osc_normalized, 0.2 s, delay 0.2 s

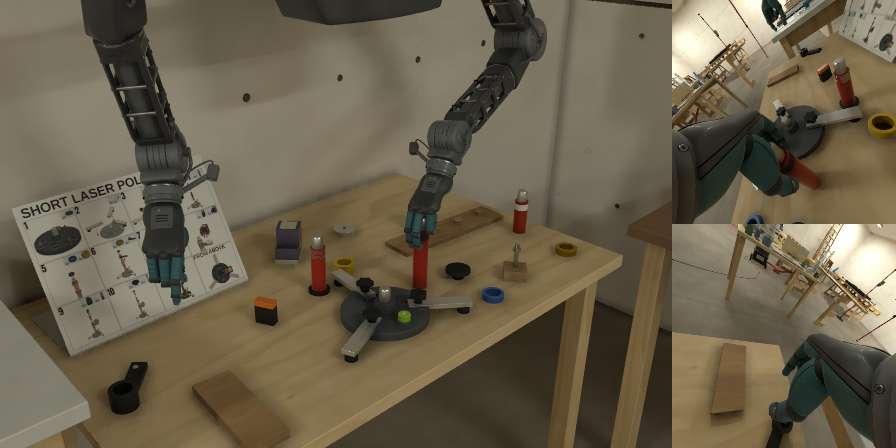R 133 -533 213, 0 0 -100, 83 -56 0, 29, tips 15 16 124, 15 77 126, 6 43 74, -10 40 66. L 134 31 119, 0 0 -100, -37 93 0, 41, tips 15 -18 125, 23 -75 125, 7 -74 125, -10 -40 66. Base. Camera 1107 -971 805, -71 56 -42, 63 78 -2

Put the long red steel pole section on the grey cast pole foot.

[0.000, 0.000, 0.000, 0.000, 0.000, 0.000, 0.40, 0.000, 0.000, 0.000, 0.000, 0.000, 0.000, 0.000, 0.000, 0.000, 0.000, 0.000, 0.000, 0.000, 0.000, 0.000, 0.000, 0.000, 0.000, 0.43, 0.001, -0.021, 0.000, 0.000, 0.016, 0.000, 0.000, 0.020, 0.000, 0.000, 0.000, 0.000, 0.000, 0.000, 0.000]
